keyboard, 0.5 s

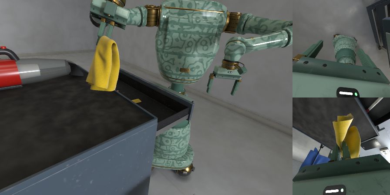R -136 79 516, -23 90 -38, 95 28 10, 9. L 391 288 690, 0 100 0, -100 0 6, 110. Camera 1241, 3 45 89, 100 -8 0

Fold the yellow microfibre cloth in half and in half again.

R> d10 f11 s34 i3 e21 l19 x4
